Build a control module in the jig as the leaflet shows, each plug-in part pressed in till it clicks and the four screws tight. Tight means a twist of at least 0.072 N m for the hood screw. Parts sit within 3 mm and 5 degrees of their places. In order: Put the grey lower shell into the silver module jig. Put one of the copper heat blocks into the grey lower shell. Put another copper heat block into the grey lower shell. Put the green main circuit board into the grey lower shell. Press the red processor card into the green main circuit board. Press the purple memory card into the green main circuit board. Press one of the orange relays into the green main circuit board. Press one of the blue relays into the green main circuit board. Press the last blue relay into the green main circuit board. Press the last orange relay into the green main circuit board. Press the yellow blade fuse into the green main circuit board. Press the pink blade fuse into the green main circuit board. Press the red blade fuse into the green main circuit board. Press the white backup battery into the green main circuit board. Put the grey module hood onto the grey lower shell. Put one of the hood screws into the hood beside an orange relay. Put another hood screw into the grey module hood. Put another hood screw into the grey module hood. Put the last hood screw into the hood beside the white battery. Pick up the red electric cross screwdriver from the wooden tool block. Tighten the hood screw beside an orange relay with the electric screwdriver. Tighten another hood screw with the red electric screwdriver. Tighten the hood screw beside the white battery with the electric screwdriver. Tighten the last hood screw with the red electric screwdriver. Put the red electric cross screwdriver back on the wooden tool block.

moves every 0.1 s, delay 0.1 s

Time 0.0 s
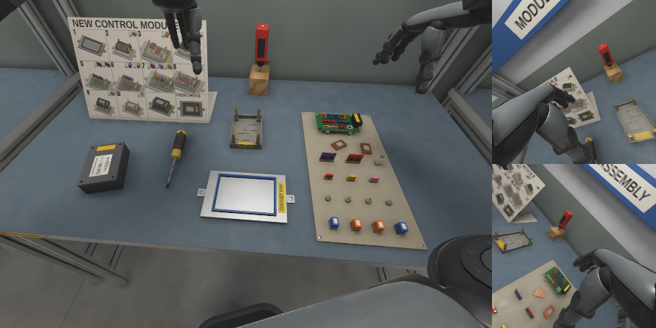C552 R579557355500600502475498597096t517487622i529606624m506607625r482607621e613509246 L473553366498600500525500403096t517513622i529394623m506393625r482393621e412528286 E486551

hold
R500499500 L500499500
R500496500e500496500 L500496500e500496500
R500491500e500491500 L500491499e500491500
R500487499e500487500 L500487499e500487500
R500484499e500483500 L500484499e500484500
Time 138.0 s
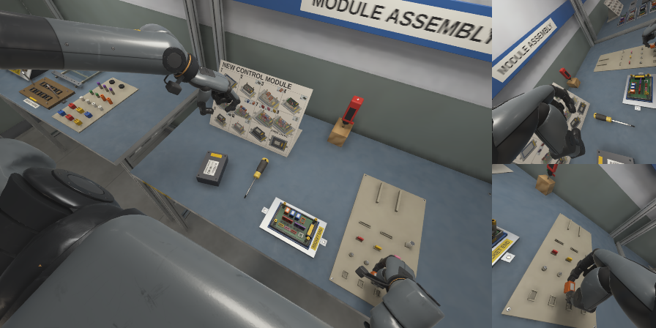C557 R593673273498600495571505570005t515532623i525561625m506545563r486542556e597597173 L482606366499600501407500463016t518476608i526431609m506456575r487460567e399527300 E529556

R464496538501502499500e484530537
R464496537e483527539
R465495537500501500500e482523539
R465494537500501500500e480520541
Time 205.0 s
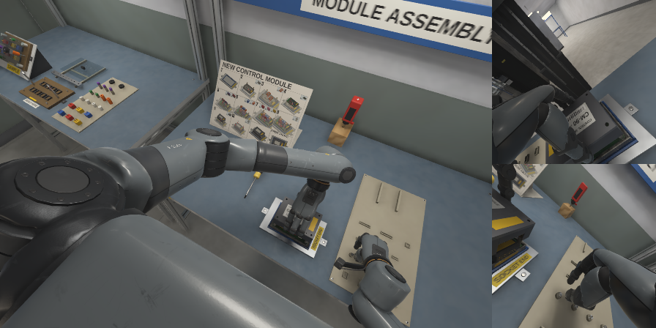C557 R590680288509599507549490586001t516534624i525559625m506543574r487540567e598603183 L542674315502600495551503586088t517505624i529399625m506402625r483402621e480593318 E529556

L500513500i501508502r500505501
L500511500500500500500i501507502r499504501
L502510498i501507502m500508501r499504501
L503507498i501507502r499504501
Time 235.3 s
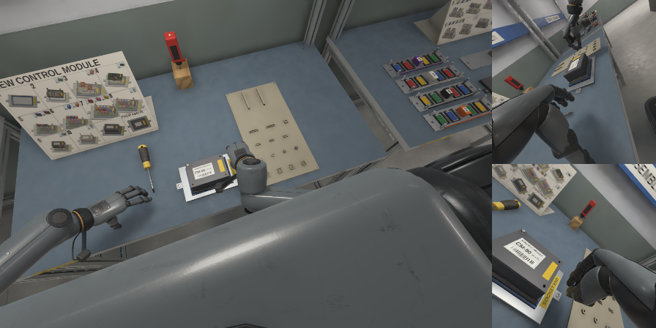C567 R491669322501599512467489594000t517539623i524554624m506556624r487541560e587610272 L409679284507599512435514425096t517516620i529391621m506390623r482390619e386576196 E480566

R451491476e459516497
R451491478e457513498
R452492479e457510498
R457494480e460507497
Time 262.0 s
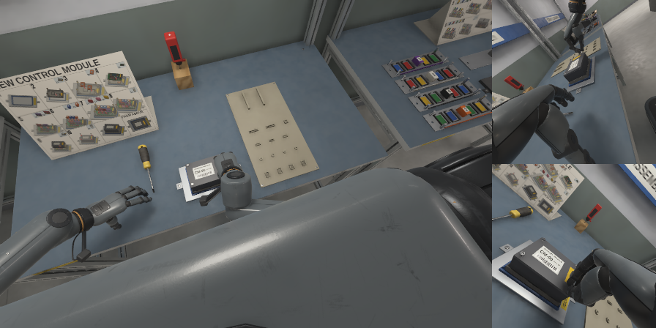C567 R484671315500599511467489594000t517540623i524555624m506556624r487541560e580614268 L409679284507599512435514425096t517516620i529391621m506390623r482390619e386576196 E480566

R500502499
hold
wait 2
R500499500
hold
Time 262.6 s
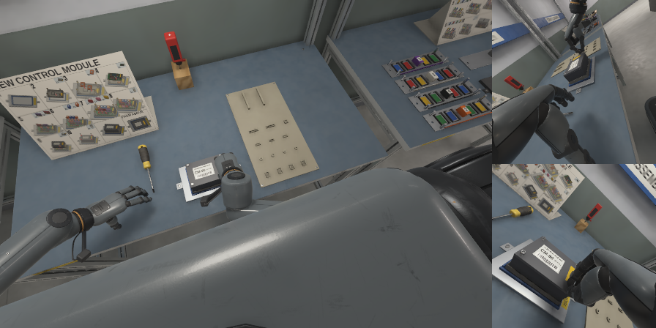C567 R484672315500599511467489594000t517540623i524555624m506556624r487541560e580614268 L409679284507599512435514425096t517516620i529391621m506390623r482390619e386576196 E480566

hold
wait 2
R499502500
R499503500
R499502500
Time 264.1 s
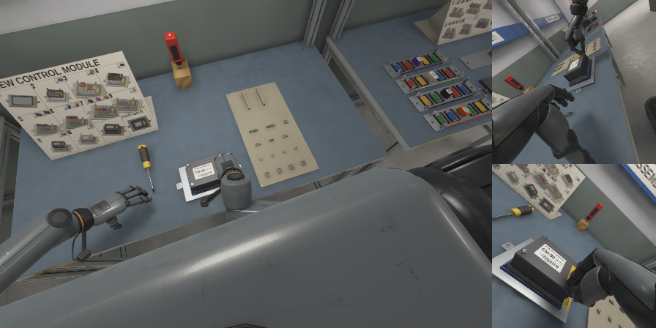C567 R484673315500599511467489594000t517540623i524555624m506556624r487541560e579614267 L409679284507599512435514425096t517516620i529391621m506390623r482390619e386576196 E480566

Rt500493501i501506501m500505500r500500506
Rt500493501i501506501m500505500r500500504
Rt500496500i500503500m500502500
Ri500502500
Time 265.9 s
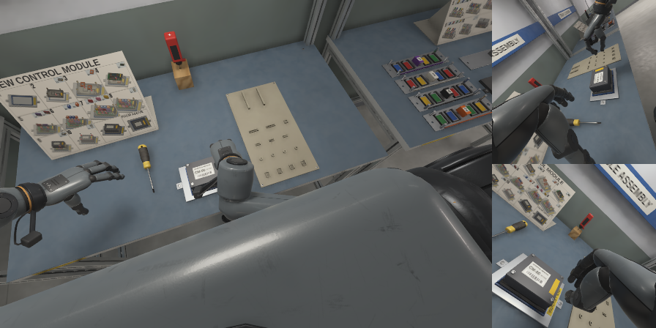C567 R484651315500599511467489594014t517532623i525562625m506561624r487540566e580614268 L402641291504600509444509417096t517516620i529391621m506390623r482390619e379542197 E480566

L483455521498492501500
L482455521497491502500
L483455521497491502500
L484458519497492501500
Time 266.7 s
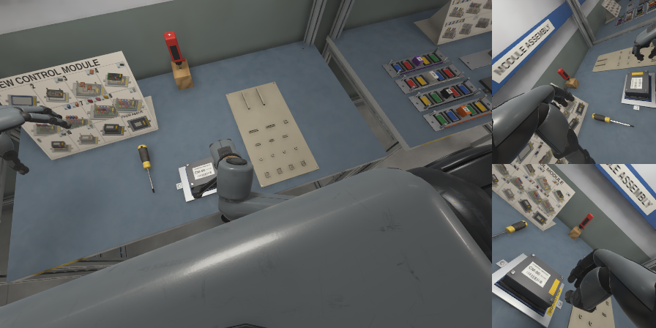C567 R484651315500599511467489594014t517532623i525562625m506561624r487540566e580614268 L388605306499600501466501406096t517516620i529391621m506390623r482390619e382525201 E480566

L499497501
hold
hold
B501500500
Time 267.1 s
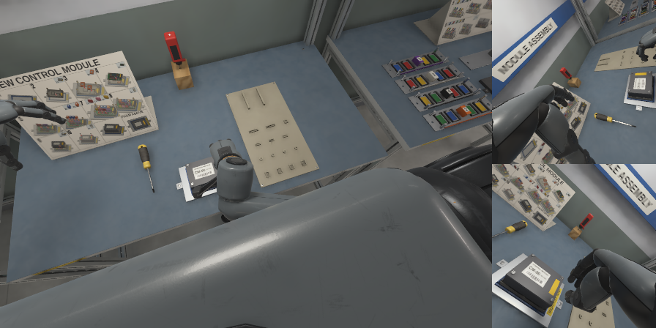C567 R484651315500599511467489594014t517532623i525562625m506561624r487540566e580614269 L387603307498600501467500406096t517516620i529391621m506390623r482390619e382525201 E480566

B508500503
B521500508
B535500512
B547500515
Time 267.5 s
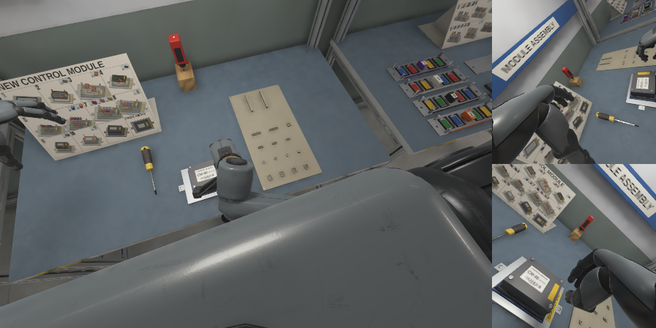C567 R483651316500599512467489594014t517532623i525562625m506561624r487540566e580614269 L387603308498600502467501406096t517516620i529391621m506390623r482390619e381525202 E480566

B555501518
B557501521
L499500500 B557501520
B551501518
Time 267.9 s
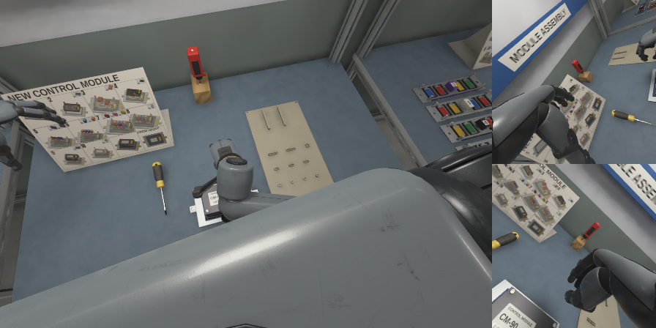C567 R484651314500599511467490594014t517532623i525562625m506561624r487540566e582614264 L387604307498600501467500406096t517516620i529391621m506390623r482390619e383525197 E480566

B541500515
B527500510
B513500504
hold
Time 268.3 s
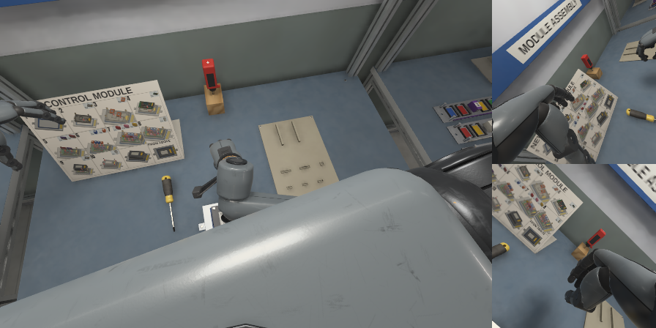C567 R484651314501599511467490594014t517532623i525562625m506561624r487540566e581614266 L387604307499600500467500406096t517516620i529391621m506390623r482390619e383525199 E480566

hold
hold
hold
hold
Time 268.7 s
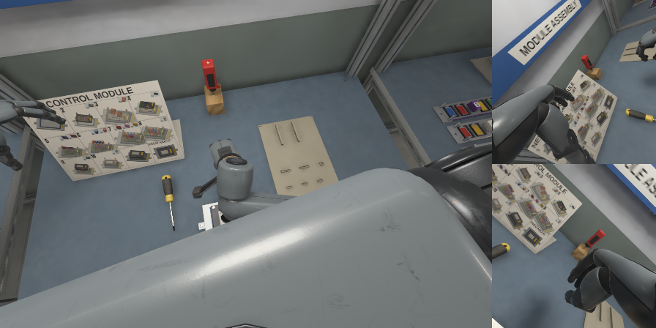C567 R484651315500599512467489594014t517532623i525562625m506561624r487540566e579614270 L387603307498600501467501406096t517516620i529391621m506390623r482390619e381525202 E480566

hold
hold
hold
hold
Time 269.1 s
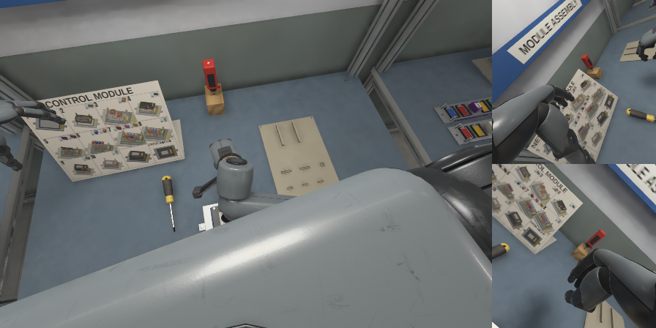C567 R484651314500599511467489594014t517532623i525562625m506561624r487540566e580614268 L387604307498600501467500406096t517516620i529391621m506390623r482390619e382525200 E480566

Rt500497501i500504501m500502500r500500501
Rt500485503i502517503m500511503r500499510
Rt500470502i503532502m500524504r500507534
Rt501465499i503536498m500537501r498533551
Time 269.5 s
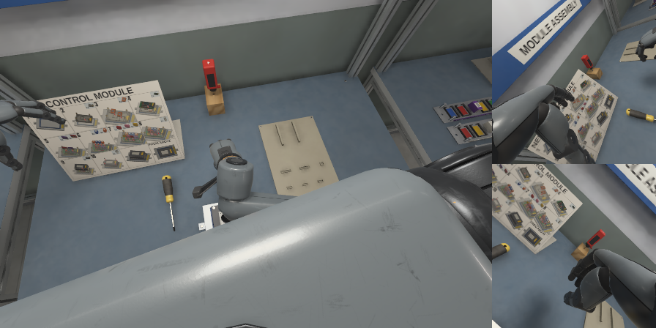C567 R484651315500599511467489594022t517528624i525567626m506564625r487540569e580614269 L387603307498600501467500406096t517516620i529391621m506390623r482390619e382525201 E480566

Rt500469496i503526496r496559543
Rt500481496i501514496m500520497r495555522
Rm500511497r497537503
Rr498516498
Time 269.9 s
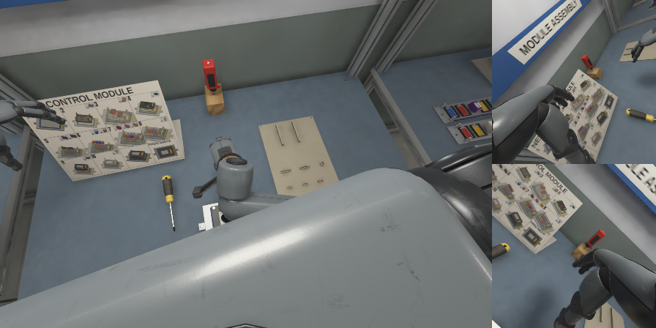C567 R484651315500599511467489594096t517489622i529605624m506602626r483596623e580614269 L387603307498600501467500406096t517516620i529391621m506390623r482390619e382525201 E480566

Rr499508498
Rm500501500
hold
hold
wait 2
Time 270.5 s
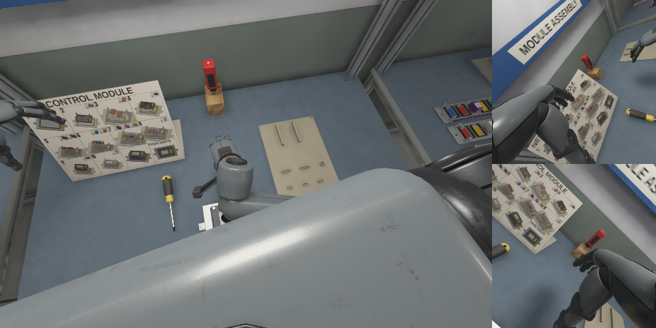C567 R484651315500599511467489594096t517487622i529606623m506607625r482607621e580614269 L387604307498600501467500406096t517516620i529391621m506390623r482390619e382525201 E480566

hold
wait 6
R498496510t500512502i499490502m500494500r501493500
R496492521499501500500t500518502i498484501m500489500r501488500
R494488534499502500500t500517501i499485501m500488500r501487500
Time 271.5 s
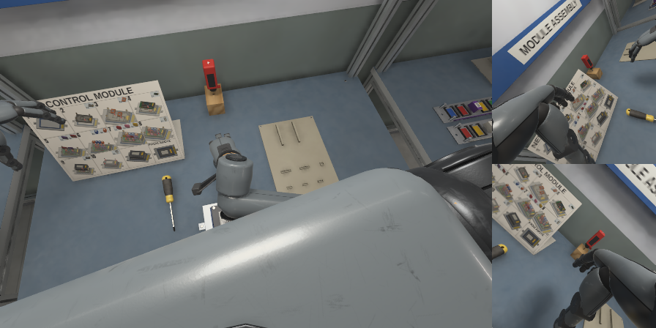C567 R483650318500599511467489594093t517493623i529600625m506604625r482603621e579614270 L387603307498600501467500406096t517516620i529391621m506390623r482390619e382525201 E480566

R492485543499502500500t500510500i499490500m500488500r501487500
R491483548498502500500m500490500r501494500e481499529
R491482549498502500500t500505500i500496500m500498500r501494500e480496532
R490482550499503501500t500501500i500499500m500497500e478495531
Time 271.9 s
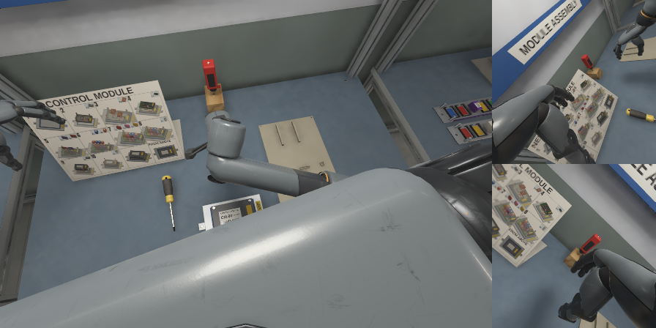C567 R480643336501600508470492595065t517506624i527587625m506589625r484590621e572614279 L387604307498600501467500406096t517516620i529391621m506390623r482390619e382525201 E480566

R489482549499503501500t500499500m500498500e477493530
R490481548499502500500t500498500e477490530
R491480548499502500500e478488530
R490481549499503501500e477486530
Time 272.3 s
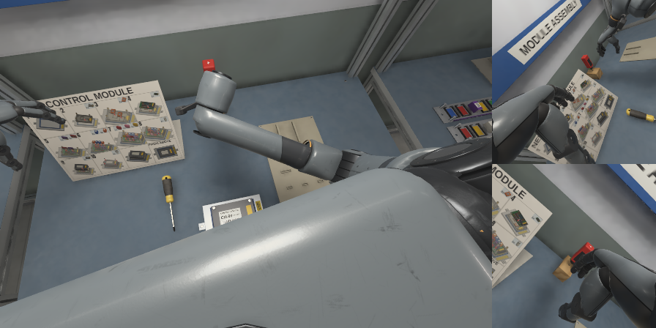C567 R475637355501600506473494596064t517507624i527586625m506588625r484587621e561611293 L387603307498600501467500406096t517516620i529391621m506390623r482390619e382525201 E480566

R490481550e477483530
R491481549500502500500e477480528
R491481547499503500500e477478527
R490482547499503501500
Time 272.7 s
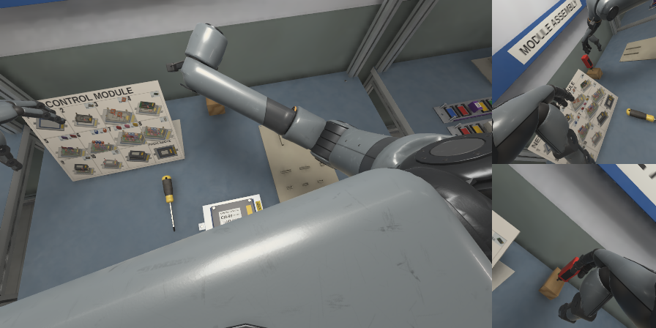C567 R470627379501600504477497597064t517507624i527586625m506587625r484587621e551603306 L387603307498600501467500406096t517516620i529391621m506390623r482390619e382525201 E480566

R490482548500502501500
R491487545500502500500
R494495539500502500500
R497509525
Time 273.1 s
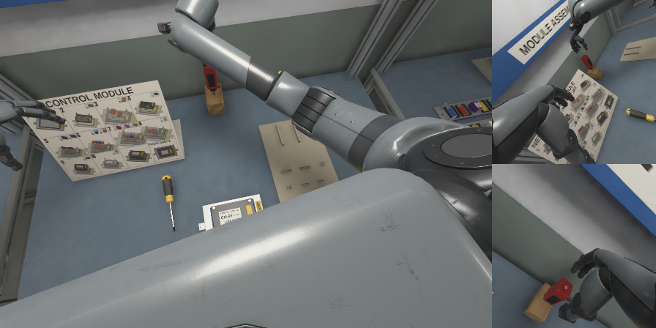C567 R466621397501600502480499598064t517507624i527586625m506587625r484587621e539591317 L387603307498600501467500406096t517516620i529391621m506390623r482390619e382525201 E480566

R500520512
R501522504
R501516500
R501509499
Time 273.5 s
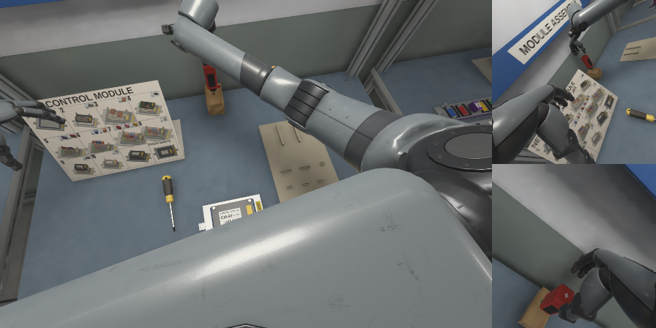C567 R465628404500600502481498598064t517507624i527586625m506587625r484587621e534588318 L387603307498600501467500406096t517516620i529391621m506390623r482390619e382525201 E480566

hold
R500501500
hold
hold
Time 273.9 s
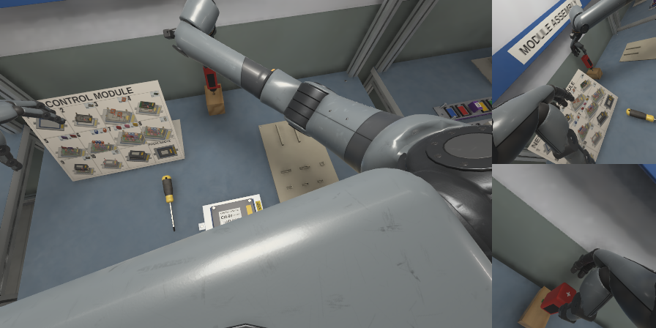C567 R465629404500600502481498598064t517507624i527586625m506587625r484587621e535589317 L387603307498600501467500406096t517516620i529391621m506390623r482390619e382525201 E480566

hold
R501505499499501500500
R501511499
R500515500
R500516500
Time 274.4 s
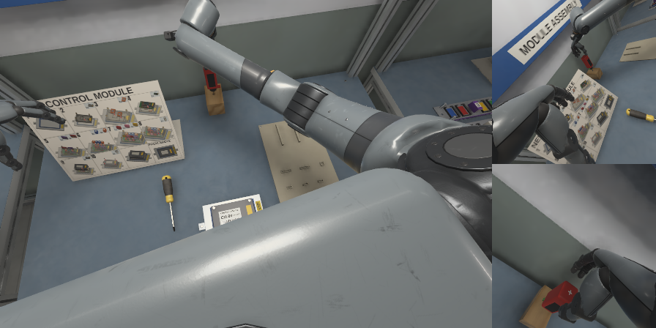C567 R465632404500600501482499598064t517507624i527586625m506587625r484587621e534589317 L387603307498600501467500406096t517516620i529391621m506390623r482390619e382525201 E480566

R500518500
R501519500
R501516500
R501512499
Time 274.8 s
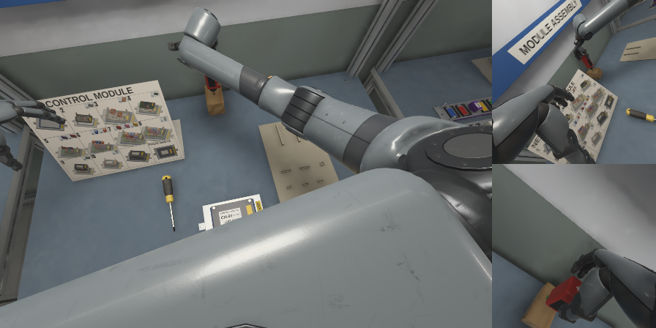C567 R465640404500600501482499598064t517507624i527586625m506587625r484587621e533590316 L387603307498600501467500406096t517516620i529391621m506390623r482390619e382525201 E480566

R500507499
R500503500500500501500
hold
Rt500503500i500498500m500497500r500497500
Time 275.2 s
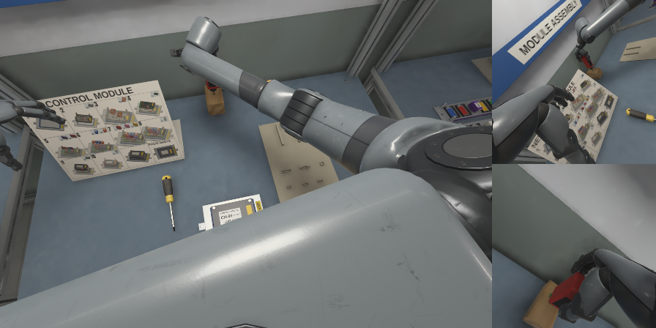C567 R465643404500600501482499598064t517507624i527586625m506587625r484587621e533591315 L387603307498600501467500406096t517516620i529391621m506390623r482390619e382525201 E480566

R501499500t500505500i500496500m500495500r500495500
Rm500495500r500495500
Rt500505500i500496500m500495500r500495500
Rt500504500i500495500m500495500r500495500
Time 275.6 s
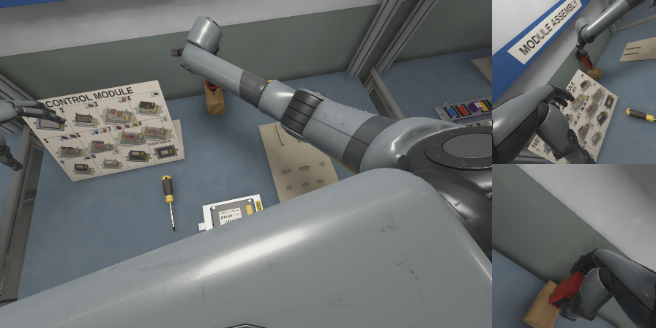C567 R465643404500600501482499598058t517510624i527584625m506584625r484583621e533591315 L387603307498600501467500406096t517516620i529391621m506390623r482390619e382525201 E480566

Rt500504500i500495500m500495500r500495500
Rt500504500i500495500m500495500r500495500
Rt500504500i500495500m500495500r500495500
Rt500504500i500495500m500495500r500495500
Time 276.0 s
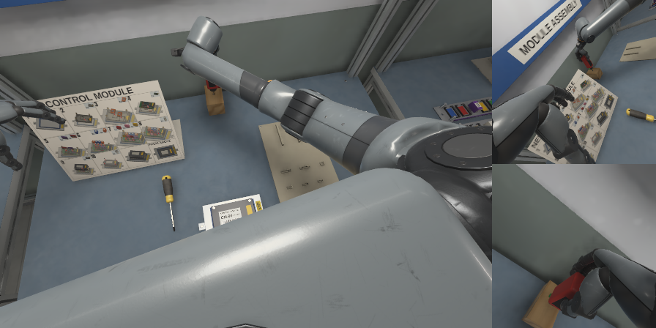C567 R465643404500600501482499598046t517515624i526578625m506577625r485577621e533591315 L387603307498600501467500406096t517516620i529391621m506390623r482390619e382525201 E480566

Rt500504500i499494500m500495500r500495500
Rt500504500i499494500m500500499r500495500
Rt500506499i500496499m500498499r500495500
Rt501521495i499490497m500495498
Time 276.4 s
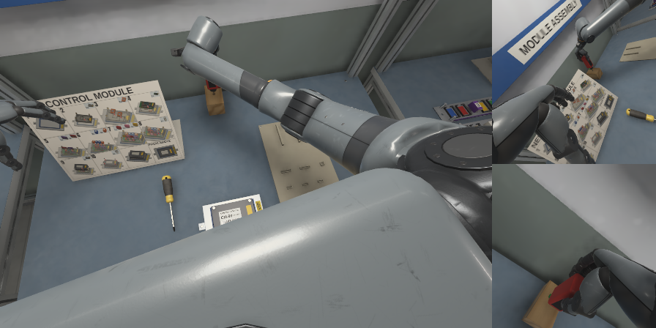C567 R465643404500600501482499598039t517517624i526573625m506573625r485571621e533591315 L387603307498600501467500406096t517516620i529391621m506390623r482390619e382525201 E480566

Rt503534490i499483495m500490498r500496499
Rt504537487i498480494m500489497r500495499
Rt504537488i498478494m500488497
hold
Rr500494499
Rt504537487
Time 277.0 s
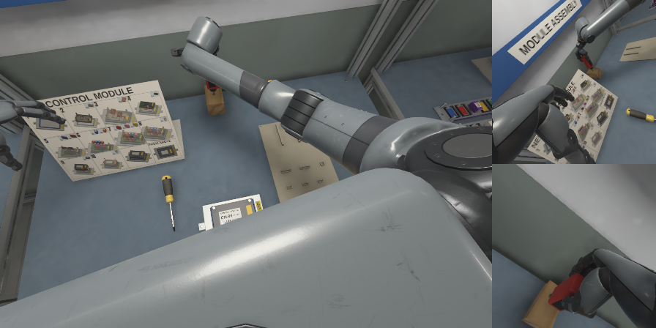C567 R465643404500600501482499598036t517520623i526572625m506572624r485569621e533591315 L387603307498600501467500406096t517516620i529391621m506390623r482390619e382525201 E480566

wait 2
R500490500
R500481500
R500475500
R500472499
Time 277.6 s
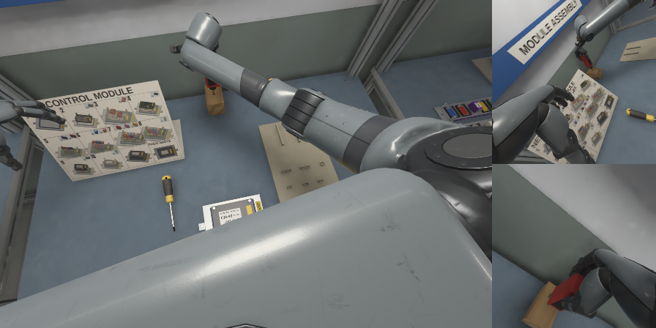C567 R466641404500600501482499598036t517520623i526572625m506572624r485569621e534591315 L387603307498600501467500406096t517516620i529391621m506390623r482390619e382525201 E480566

R500471500e504493507
R500472500e504492507
R500471500
R500468500
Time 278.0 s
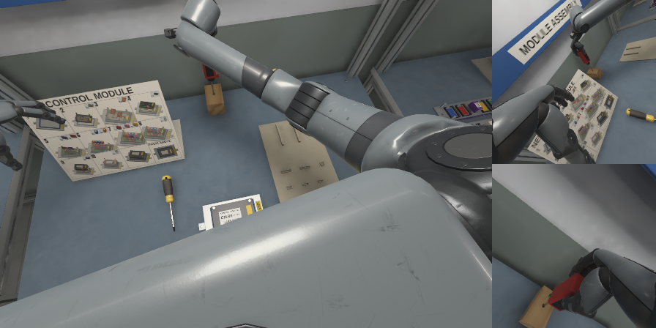C567 R466630404500600501482499598036t517520623i526572625m506572624r485569621e535589318 L387603307498600501467500406096t517516620i529391621m506390623r482390619e382525201 E480566

R500473500
R501481499
R501491499
hold
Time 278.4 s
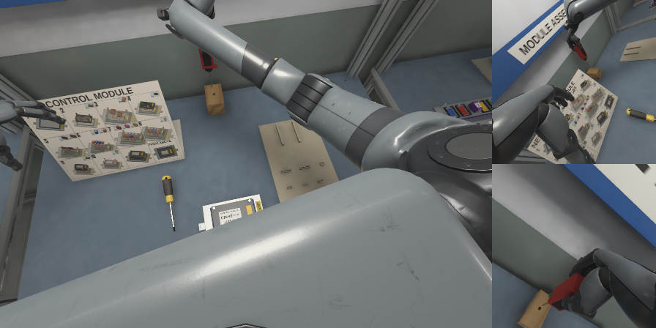C567 R465618404499600501482499598036t517520623i526572625m506572624r485569621e536586320 L387604307498600501467500406096t517516620i529391621m506390623r482390619e382525201 E480566

hold
hold
B494500499
R500498499 B484500497
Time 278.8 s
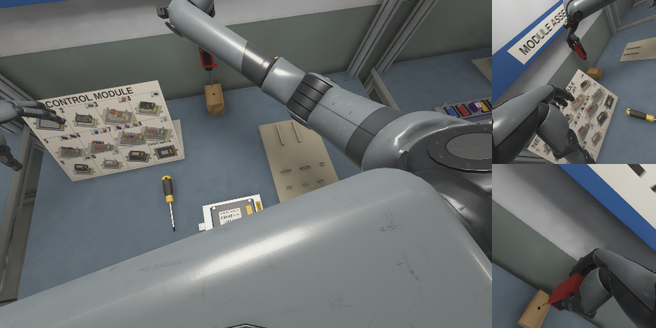C567 R466617404499600501482499598036t517520623i526572625m506572624r485569621e535586320 L387604307498600501467500406096t517516620i529391621m506390623r482390619e382525201 E480566

B473500494
B463500492
B454501490
B446501488
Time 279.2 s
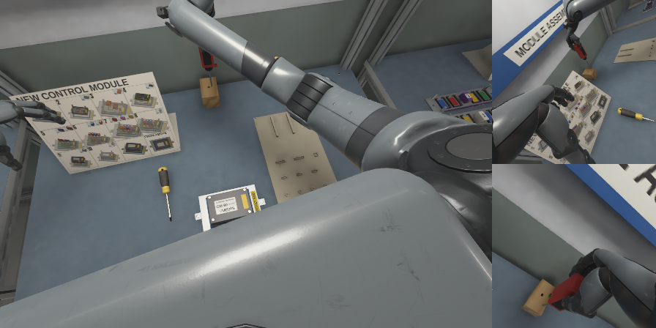C567 R466618404500600501482499598036t517520623i526572625m506573624r485569621e535586321 L387604307498600500467500406096t517516620i529391621m506390623r482390619e382525201 E480566

B441501488
B436501489
B434501488
B434501488
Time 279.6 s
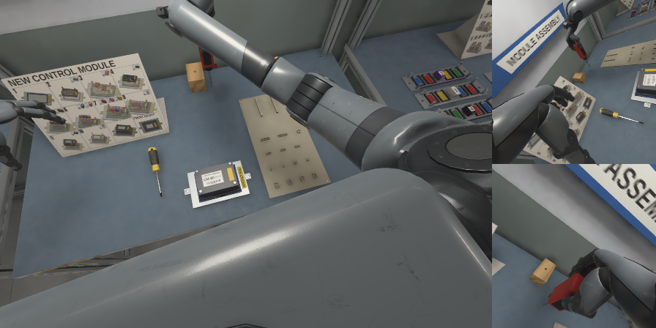C567 R466617404499600501482499598036t517520623i526572625m506573624r485569621e534586323 L387604307498600501467500406096t517516620i529391621m506390623r482390619e381525203 E480566

Rt505537487m500488496r500493498 B437501488
B441501489
B448500491
B455500493
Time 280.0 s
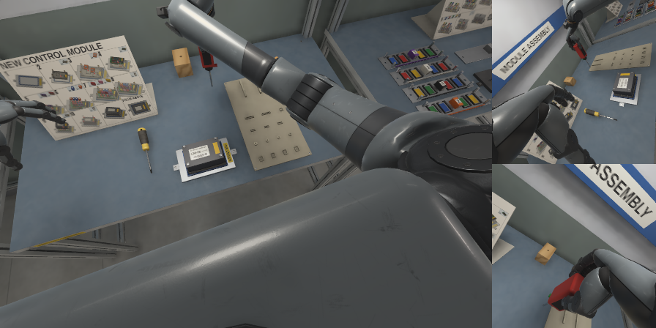C567 R465617404499600501482498598036t517520623i526572625m506572624r485569621e535586321 L387603307498600501467501406096t517516620i529391621m506390623r482390619e381525202 E480566

B464500493
B474500493
B485500497
hold
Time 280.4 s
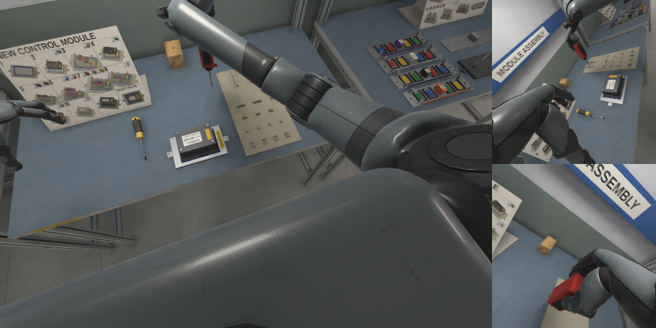C567 R465617404499600501482498598036t518520623i526572625m506572624r485569621e535586322 L387603307498600501467501406096t517516620i529391621m506390623r482390619e381525202 E480566

hold
hold
hold
hold
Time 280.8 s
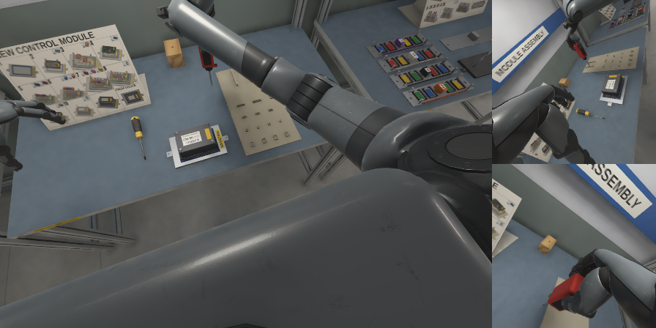C567 R466617404500600501482499598036t518520623i526572625m506572624r485569621e536586319 L387604307498600501467500406096t517516620i529391621m506390623r482390619e382525200 E480566

hold
hold
hold
hold
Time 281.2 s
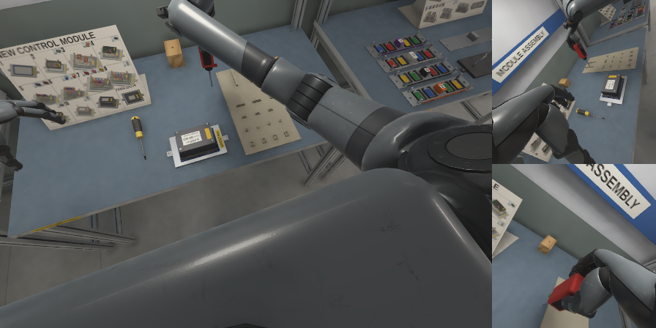C567 R465617404499600501482499598036t518520623i526572625m506572624r485569621e535586320 L387603307498600501467500406096t517516620i529391621m506390623r482390619e382525201 E480566

hold
R494497490500495500500
R488495478500489500500t503537487i498479494r500494498
R483494470500484500500
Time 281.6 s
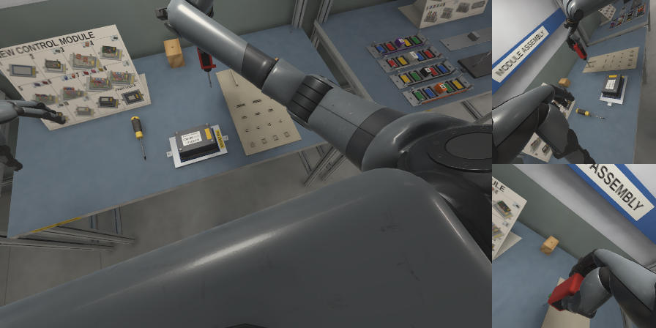C567 R465617402499600501479499598036t518520623i526572625m506572624r485569621e536587319 L387604307498600501467500406096t517516620i529391621m506390623r482390619e382525200 E480566

R479494466500482499500
R477495465500481499500
R477494466499481500500
R478496466499481499500
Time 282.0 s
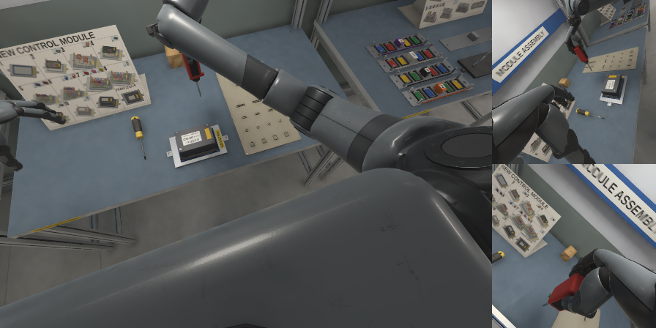C567 R456615389500600501454499589036t517520623i526572625m506572624r485569621e538591317 L387603307498600501467500406096t517516620i529391621m506390623r482390619e382525201 E480566

R478496466500481499500
R479496466500481500500
R479496466499481500500
R479495465499481500500
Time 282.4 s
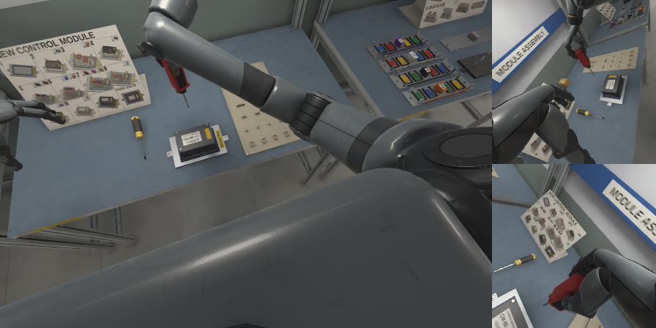C567 R447614374501600501431499572036t517520623i526572625m506572624r485569621e538593315 L387604307498600501467500406096t517516620i529391621m506390623r482390619e382525201 E480566

R478494467499482500500
R480499470499484500500
R484505476500487500500
R491511485500492500500
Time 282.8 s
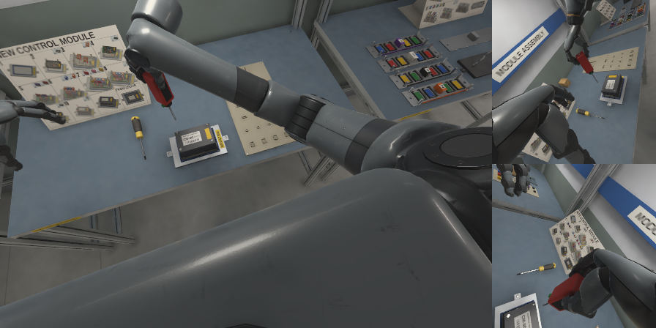C567 R438613360501600501414500551036t517520623i526572625m506572624r485569621e535593314 L387604307498600501467500406096t517516620i529391621m506390623r482390619e382525201 E480566

R496516492500496500500
R499516497
R500512499
R501506500
